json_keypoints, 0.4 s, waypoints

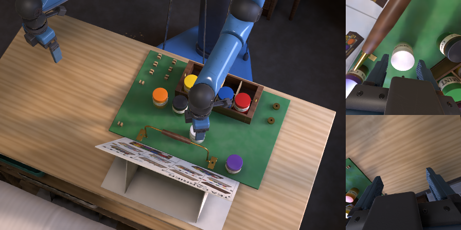R 602 -302 233, 0 0 -100, -20 -98 0, 94. L 555 233 90, 0 0 -100, -81 -58 0, 61. Base. Camera 1191 489 1614, -38 -21 -90, -48 88 0
{"right": {"points": [601.8, -301.6, 353.5, 613.6, -246.3, 233.3, 590.2, -357.8, 233.7]}, "left": {"points": [554.8, 232.9, 210.5, 521.8, 209.1, 90.5, 587.8, 256.4, 90.4]}, "base": [0.0, 0.0, 0.000]}

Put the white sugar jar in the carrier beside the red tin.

{"right": {"points": [601.8, -301.4, 354.2, 613.6, -246.0, 234.0, 590.2, -357.6, 234.4]}, "left": {"points": [554.9, 232.7, 190.5, 521.9, 208.9, 70.5, 587.7, 256.5, 70.4]}, "base": [-0.2, -0.2, 0.001]}
